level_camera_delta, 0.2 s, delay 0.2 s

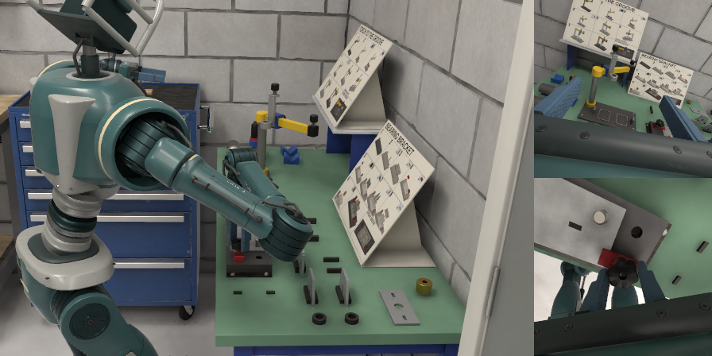R -41 682 1315, 0 100 0, 65 0 -76, 39. L -303 393 1818, 99 12 11, 12 -8 -99, 110. Base. Camera 750, 1 36 93, 100 -4 0

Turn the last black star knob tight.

R500500500499607501462 L500500500 B500500500
